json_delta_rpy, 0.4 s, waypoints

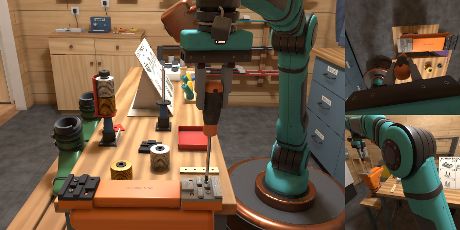R 830 -174 1111, 1 0 -100, 51 -86 1, 31. Camera 1338 -55 1292, -87 -33 -37, -36 93 1

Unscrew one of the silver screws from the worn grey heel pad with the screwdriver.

{"arm": {"position": {"x": 0.5, "y": -1.5, "z": -2.4}, "rotation": {"roll": 0.4, "pitch": -0.1, "yaw": 28.9}, "grip": 0.20}}
